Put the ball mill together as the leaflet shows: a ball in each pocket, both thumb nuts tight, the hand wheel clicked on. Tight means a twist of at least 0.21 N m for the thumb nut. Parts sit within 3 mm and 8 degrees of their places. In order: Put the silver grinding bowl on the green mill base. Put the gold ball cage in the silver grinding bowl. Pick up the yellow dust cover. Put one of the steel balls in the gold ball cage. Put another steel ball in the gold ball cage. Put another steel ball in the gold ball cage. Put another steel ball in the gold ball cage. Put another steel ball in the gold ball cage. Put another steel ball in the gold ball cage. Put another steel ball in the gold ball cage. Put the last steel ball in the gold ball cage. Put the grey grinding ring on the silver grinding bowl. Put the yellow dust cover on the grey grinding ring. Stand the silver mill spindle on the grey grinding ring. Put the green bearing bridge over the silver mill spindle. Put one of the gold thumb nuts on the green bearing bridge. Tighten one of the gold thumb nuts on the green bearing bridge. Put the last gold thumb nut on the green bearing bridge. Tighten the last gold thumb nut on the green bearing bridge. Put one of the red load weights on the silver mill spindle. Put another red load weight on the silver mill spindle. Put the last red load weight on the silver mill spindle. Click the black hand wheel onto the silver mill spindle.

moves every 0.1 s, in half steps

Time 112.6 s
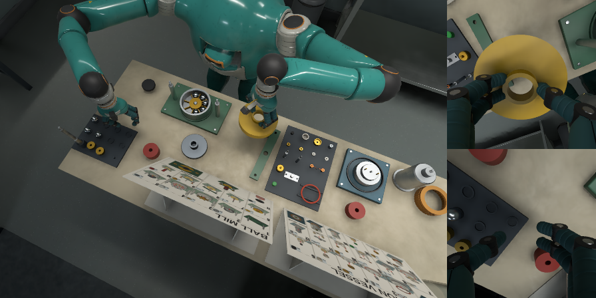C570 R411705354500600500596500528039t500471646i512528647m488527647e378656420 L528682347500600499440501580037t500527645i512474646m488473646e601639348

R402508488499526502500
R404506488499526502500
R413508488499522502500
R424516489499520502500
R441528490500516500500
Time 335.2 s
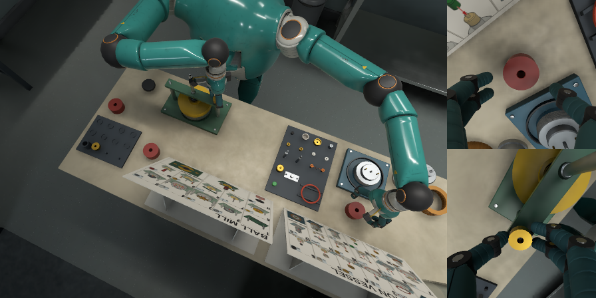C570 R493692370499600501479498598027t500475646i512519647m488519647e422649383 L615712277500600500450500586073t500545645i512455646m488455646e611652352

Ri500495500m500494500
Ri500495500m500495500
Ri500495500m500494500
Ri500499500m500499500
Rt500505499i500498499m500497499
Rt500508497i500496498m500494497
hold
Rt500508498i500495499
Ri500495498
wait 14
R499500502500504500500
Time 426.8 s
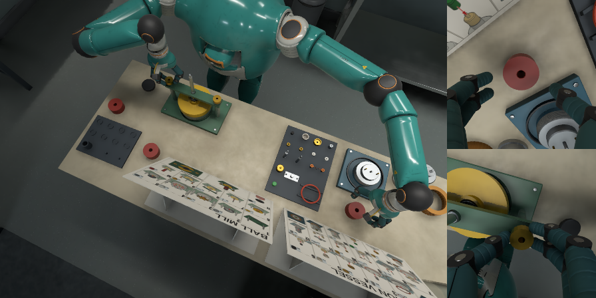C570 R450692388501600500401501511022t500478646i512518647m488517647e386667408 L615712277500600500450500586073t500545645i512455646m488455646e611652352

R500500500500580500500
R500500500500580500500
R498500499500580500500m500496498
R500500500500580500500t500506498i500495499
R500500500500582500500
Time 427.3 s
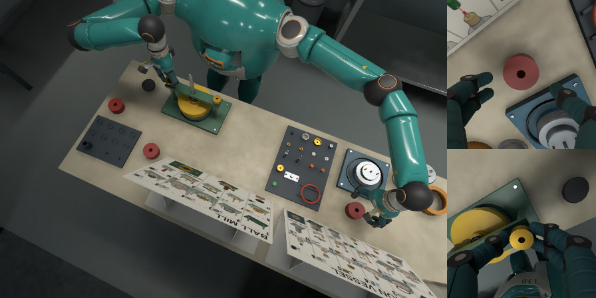C570 R450692389501600500440501580022t500478646i512517647m488517646e384662410 L615712277500600500450500586073t500545645i512455646m488455646e611652352

R500500500498580499500m500496499
R500500500498580499500
R500500500500580500500t500507498
R500500500500580500500i500495498m500495499
R498500499500580500500
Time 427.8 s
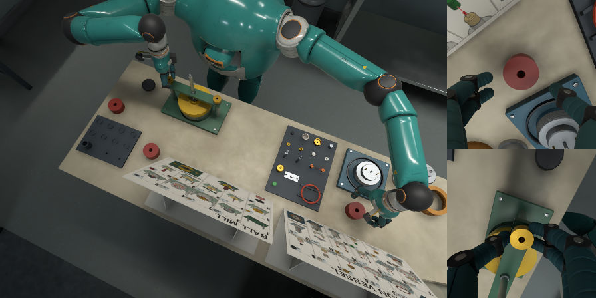C570 R450692389500600498511502599022t500479646i512517647m488518647e383657412 L615712277500600500450500586073t500545645i512455646m488455646e611652352

R498500499500580500500
R500500500500580500500
R500500500500580500500i500494498m500494498
R500500500500580500500
R500500500498580499500
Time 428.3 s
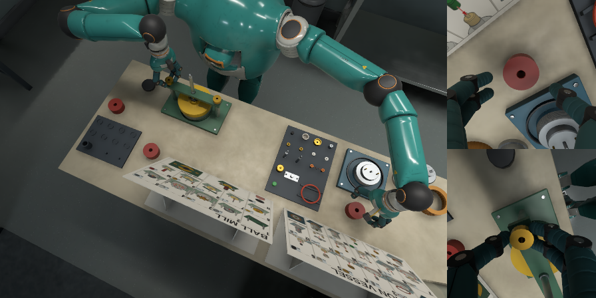C570 R450692389499600499576501565022t500479646i512517647m488517646e383652414 L615712277500600500450500586073t500545645i512455646m488455646e611652352

R498500499498580499500
R498500499500580500500
R500500500500574500500
R500500500500544500500
hold
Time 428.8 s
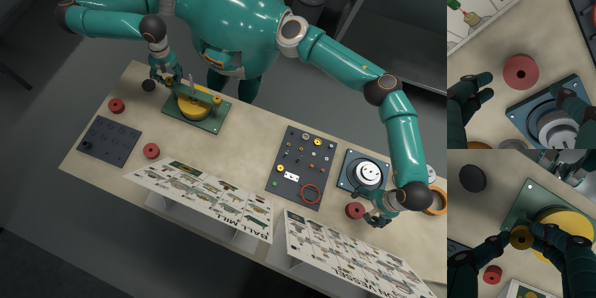C570 R451692389499600499599502515022t500479646i512517646m488517646e383648415 L615712277500600500450500586073t500545645i512455646m488455646e611652352

hold
Rm500495499
Rt500503499i500497499m500498499
Rt500499500i500501500m500501500
Rt500498500i500502500m500502500
Rt500497500i500503500m500503500
hold
Ri500502500m500502500
Rt500501500i500502500m500502500
Rt500501500i500502500m500502500
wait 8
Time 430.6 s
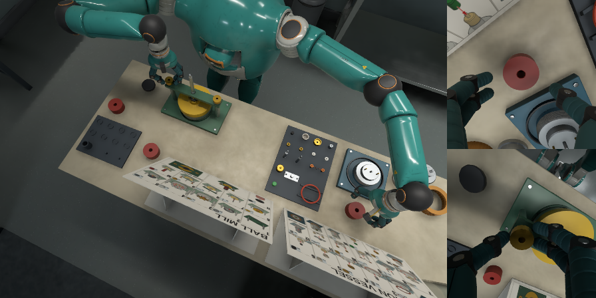C570 R451692389499600499599502515029t500476646i512523647m488522647e383648415 L615712277500600500450500586073t500545645i512455646m488455646e611652352

R500500500500494500500
R500500500500472500500
R500500500500450500500
R500500500500440500500
R500500500500438500500
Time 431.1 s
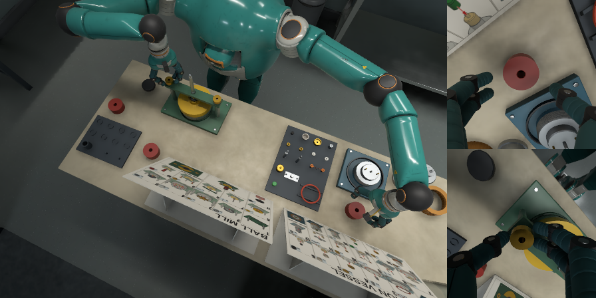C570 R450692389499600499590501544029t500476646i512523647m488523647e383650415 L615712277500600500450500586073t500545645i512455646m488455646e611652352

R500500500500438500500
R500500500500438500500
R500502500500438500500
R502500501500438500500
R502500501499438502500
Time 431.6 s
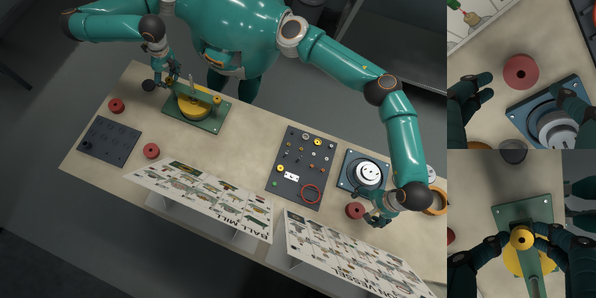C570 R450692389500600498550501586029t500476646i512523647m488523647e383655413 L615712277500600500450500586073t500545645i512455646m488455646e611652352

R500500500499438502500
R500500500500438500500
R498500499500438500500
R498500499500438500500
R500500500500438500500
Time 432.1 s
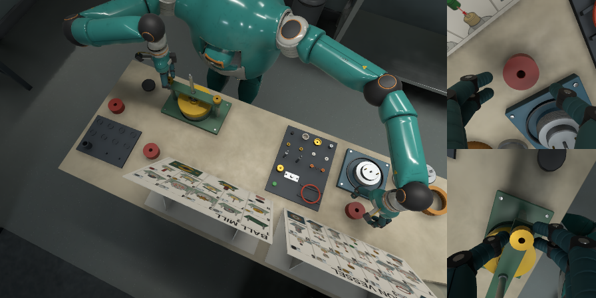C570 R450692389500600498500502600029t500476646i512523647m488523647e383659412 L615712277500600500450500586073t500545645i512455646m488455646e611652352

R500500500500438500500
R500500500500440500500
R500500500500440500500
R500500500499438502500
R500500500499436502500
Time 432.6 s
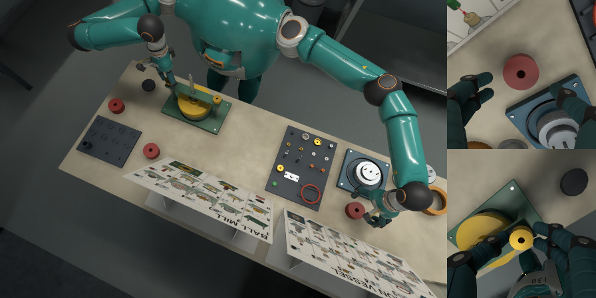C570 R450692389501600499441502581029t500476646i512523647m488523647e384663410 L615712277500600500450500586073t500545645i512455646m488455646e611652352

R500500500500438500500
R500500500502438501500
R500500500502438501500
R502500501500438500500
R500500500500438500500
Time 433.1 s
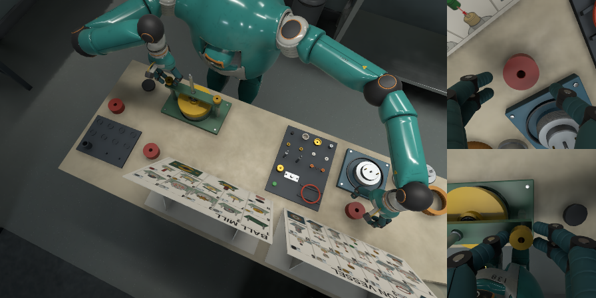C570 R450692389501600500406501535029t500476646i512523647m488523647e386667408 L615712277500600500450500586073t500545645i512455646m488455646e611652352

R500502500500438500500
R500500500500438500500
R500500500500444500500
R500500500500466500500
hold
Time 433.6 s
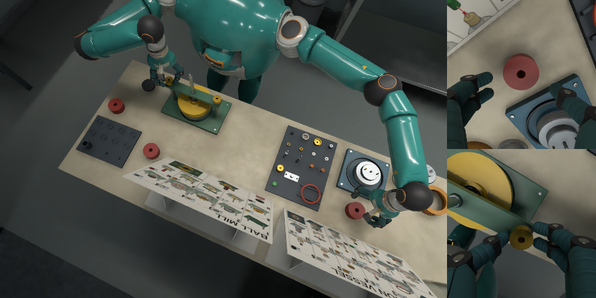C570 R450692388501600500401501486029t500476646i512523647m488523647e387670407 L615712277500600500450500586073t500545645i512455646m488455646e611652352

hold
hold
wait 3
Rt500506500i500495500m500495500
hold
Rt500501500i500495500m500495500
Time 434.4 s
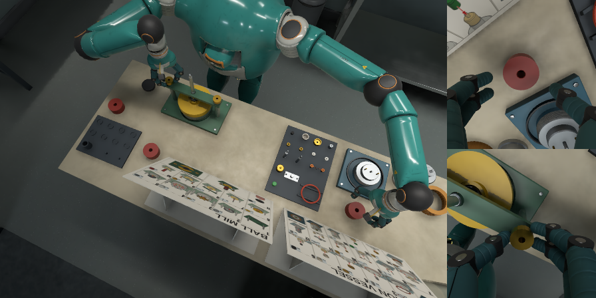C570 R450692388501600500401501486024t500478646i512520647m488520647e387670407 L615712277500600500450500586073t500545645i512455646m488455646e611652352

R498500499i500495500m500495500
Rt500504498i500498499m500499499
Rt500508498i500497499m500497499
Rt500511497i500496498m500496498
hold
hold
hold
R500500500
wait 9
R500500500
hold
hold
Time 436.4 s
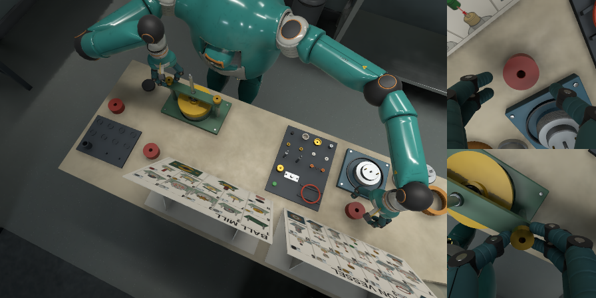C570 R450692388501600500401501486022t500479646i512518646m488518646e387670407 L615712277500600500450500586073t500545645i512455646m488455646e611652352

R500500500500508500500
R500500500500536500500
R498500499500564500500
R498500499500578500500
R498500499500580500500
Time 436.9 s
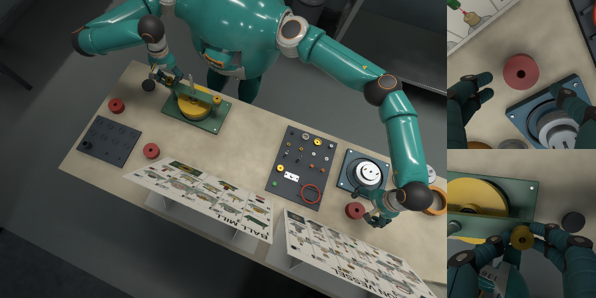C570 R450692388501600500405501533022t500480646i512518646m488518646e385667409 L615712277500600500450500586073t500545645i512455646m488455646e611652352

R500500500500580500500
R500500500500580500500
R500500500500580500500
R500500500500582500500
R500500500498580499500
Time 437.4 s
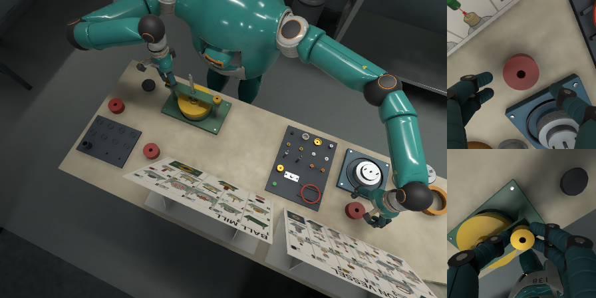C570 R450692389501600499453501588022t500480646i512518646m488518646e384661411 L615712277500600500450500586073t500545645i512455646m488455646e611652352

R500500500498580499500
R500500500500580500500
R500500500500580500500
R500500500500580500500
R500500500500580500500
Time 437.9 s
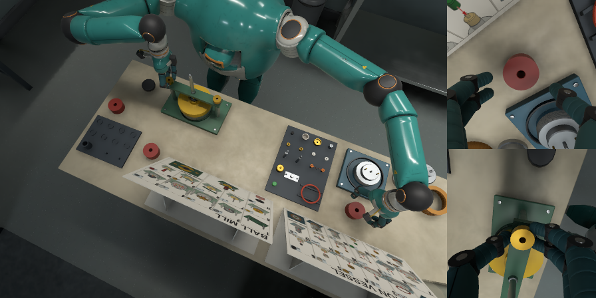C570 R450692389500600498525502597022t500480646i512518646m488518646e383656412 L615712277500600500450500586073t500545645i512455646m488455646e611652352

R500500500501580498500
R500500500501580498500
R500500500500580500500
R500500500500580500500
R500500500500580500500
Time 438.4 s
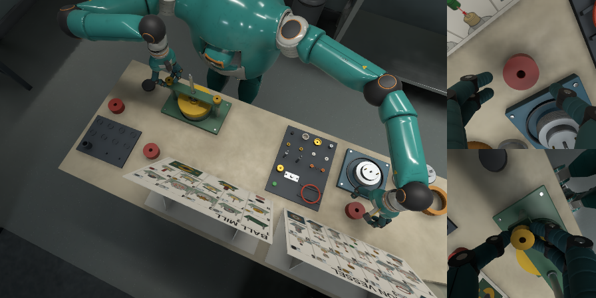C570 R450692389499600499584501554022t500480646i512518646m488518646e383652414 L615712277500600500450500586073t500545645i512455646m488455646e611652352

R500500500500582500500
R500500500500574500500
R500500500500544500500
hold
hold
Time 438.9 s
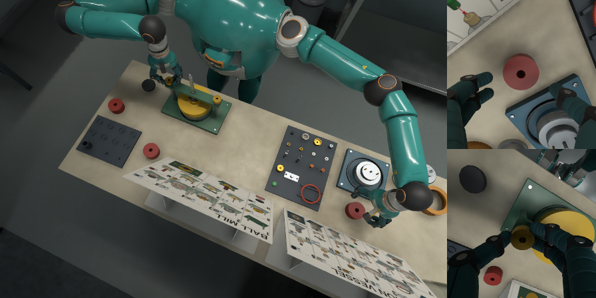C570 R450692389499600500599501514022t500480646i512518646m488518646e382649415 L615712277500600500450500586073t500545645i512455646m488455646e611652352

Rt500507498
Rt500503499i500498499m500497499
Rt500499500i500501500m500501500
Rt500498500i500502500m500502500
Rt500497500i500503500m500503500
Ri500503500m500503500
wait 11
Rt500506500i500495500m500495500
hold
Rt500506500i500495500m500495500
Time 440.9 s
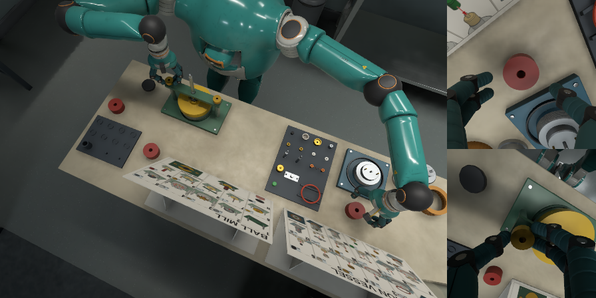C570 R450692389499600500599501515024t500479646i512520647m488520647e383649415 L615712277500600500450500586073t500545645i512455646m488455646e611652352

Rt500501499i500499500m500498500
Rt500505498i500497499m500497499
Rt500509497i500495498m500495498
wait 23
Rt500506498i500496499m500497499
Rt500502500i500499500m500499500
Rt500499500i500501500m500501500
Rt500498500i500502500m500502500
Rt500497500i500504500m500504500
Rt500497500
Ri500502500m500502500
hold
Rt500500499
hold
hold
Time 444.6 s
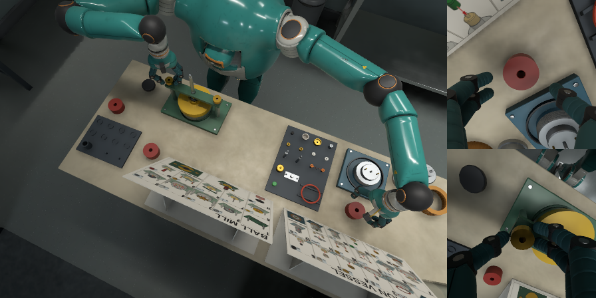C570 R450692389499600500599501515030t500476645i512523647m488523647e383649415 L615712277500600500450500586073t500545645i512455646m488455646e611652352

hold
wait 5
R500500500500494500500
R500500500500472500500
R500500500500450500500
R500500500502440501500
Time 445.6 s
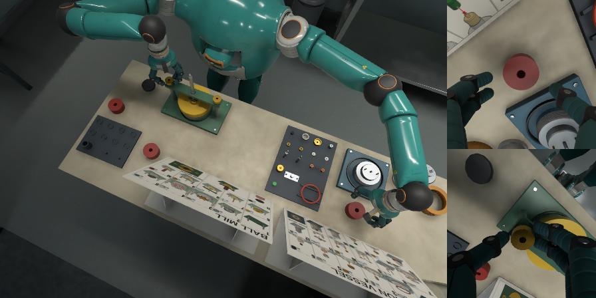C570 R450692389499600499592501539030t500476645i512523647m488523647e383650415 L615712277500600500450500586073t500545645i512455646m488455646e611652352

R500500500502438501500
R500500500500436500500
R500500500500438500500
R500502500502438501500
R501500498502438501500
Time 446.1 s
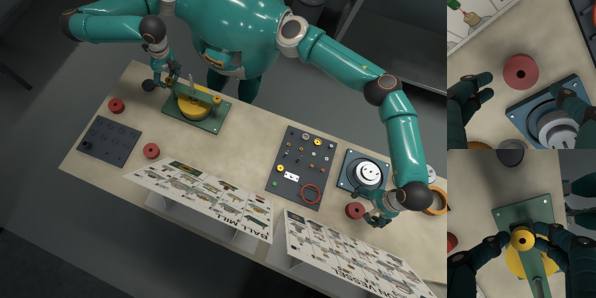C570 R450692389499600500555501583030t500476645i512523647m488523647e383654413 L615712277500600500450500586073t500545645i512455646m488455646e611652352

R500500500500438500500
R500500500500438500500
R500500500502438501500
R500500500502438501500
R500500500500438500500
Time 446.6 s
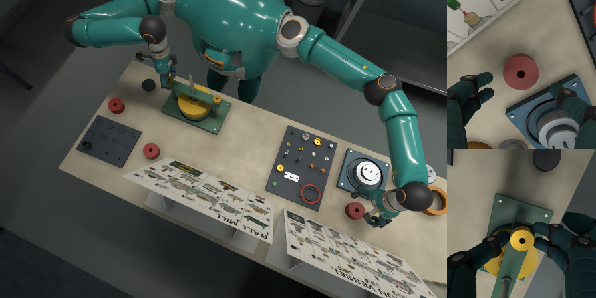C570 R450692389499600500500500600030t500476645i512523647m488523647e384658411 L615712277500600500450500586073t500545645i512455646m488455646e611652352

R499500502500438500500
R499500502500438500500
R498500499502438501500
R501500498502438501500
R501500498500438500500
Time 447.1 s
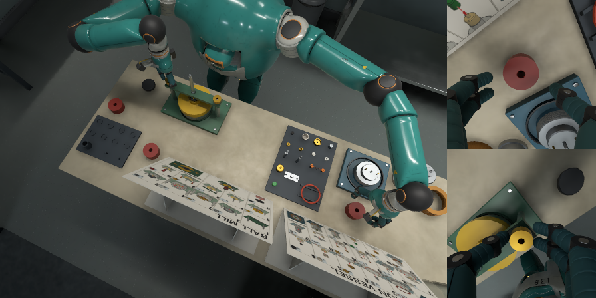C570 R449692389499600500450499587030t500476645i512523647m488523647e385662409 L615712277500600500450500586073t500545645i512455646m488455646e611652352

R500500500500438500500
R499500502502438501500
R500502500502438501500
R500500500500438500500
R502500501500438500500
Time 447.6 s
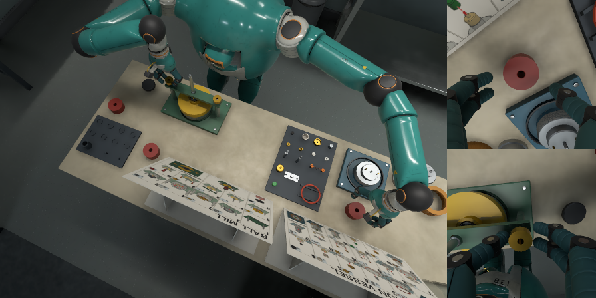C570 R449692388499600499408499540030t500475645i512523647m488523647e386667408 L615712277500600500450500586073t500545645i512455646m488455646e611652352

R502500501500438500500
R500500500502438501500
R498500499502438501500
R500500500500444500500
R499500502500466500500
